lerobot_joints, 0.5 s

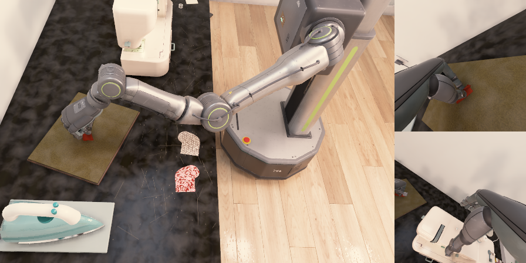R joints 118 -3 39 10 -114 35, 695 140 438, 0 0 -100, 100 0 0, 114, tips 18 -13 147, 25 124 148, 5 125 149, -15 125 145, -33 123 122. L joints 59 37 59 -159 84 -165, 863 504 32, 1 0 -100, -94 -33 0, 0, tips 17 -45 149, 21 -60 149, 8 -54 74, -12 -51 67, -26 -49 60. Torso joints 460. Camera 575 1075 874, -8 -57 -82, -100 0 9
{"right_j1.pos": 117.6, "right_j2.pos": -3.0, "right_j3.pos": 38.8, "right_j4.pos": 10.0, "right_j5.pos": -113.6, "right_j6.pos": 34.7, "right_grip.pos": 100, "right_thumb_x.pos": 17.7, "right_thumb_y.pos": -12.6, "right_thumb_z.pos": 147.0, "right_index_x.pos": 25.1, "right_index_y.pos": 124.1, "right_index_z.pos": 148.4, "right_middle_x.pos": 4.7, "right_middle_y.pos": 124.6, "right_middle_z.pos": 149.1, "right_ring_x.pos": -14.9, "right_ring_y.pos": 125.1, "right_ring_z.pos": 144.7, "right_little_x.pos": -33.4, "right_little_y.pos": 123.0, "right_little_z.pos": 122.4, "left_j1.pos": 58.9, "left_j2.pos": 37.1, "left_j3.pos": 58.7, "left_j4.pos": -159.2, "left_j5.pos": 84.5, "left_j6.pos": -165.0, "left_grip.pos": 0, "left_thumb_x.pos": 17.4, "left_thumb_y.pos": -45.1, "left_thumb_z.pos": 149.1, "left_index_x.pos": 21.1, "left_index_y.pos": -60.5, "left_index_z.pos": 149.4, "left_middle_x.pos": 7.8, "left_middle_y.pos": -53.9, "left_middle_z.pos": 74.4, "left_ring_x.pos": -11.8, "left_ring_y.pos": -51.2, "left_ring_z.pos": 66.5, "left_little_x.pos": -26.1, "left_little_y.pos": -49.4, "left_little_z.pos": 60.4, "t1.pos": 460.4}

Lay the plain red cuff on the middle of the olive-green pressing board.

{"right_j1.pos": 117.7, "right_j2.pos": -3.0, "right_j3.pos": 38.6, "right_j4.pos": 10.0, "right_j5.pos": -113.6, "right_j6.pos": 34.7, "right_grip.pos": 100, "right_thumb_x.pos": 17.7, "right_thumb_y.pos": -12.6, "right_thumb_z.pos": 147.0, "right_index_x.pos": 25.1, "right_index_y.pos": 124.1, "right_index_z.pos": 148.4, "right_middle_x.pos": 4.7, "right_middle_y.pos": 124.6, "right_middle_z.pos": 149.1, "right_ring_x.pos": -14.9, "right_ring_y.pos": 125.1, "right_ring_z.pos": 144.7, "right_little_x.pos": -33.4, "right_little_y.pos": 122.9, "right_little_z.pos": 122.4, "left_j1.pos": 59.0, "left_j2.pos": 37.1, "left_j3.pos": 58.5, "left_j4.pos": -159.1, "left_j5.pos": 84.4, "left_j6.pos": -165.1, "left_grip.pos": 25, "left_thumb_x.pos": 17.8, "left_thumb_y.pos": -22.4, "left_thumb_z.pos": 147.6, "left_index_x.pos": 17.6, "left_index_y.pos": -89.9, "left_index_z.pos": 148.8, "left_middle_x.pos": 7.8, "left_middle_y.pos": -51.3, "left_middle_z.pos": 82.8, "left_ring_x.pos": -11.8, "left_ring_y.pos": -47.9, "left_ring_z.pos": 76.9, "left_little_x.pos": -25.1, "left_little_y.pos": -47.4, "left_little_z.pos": 67.4, "t1.pos": 460.2}
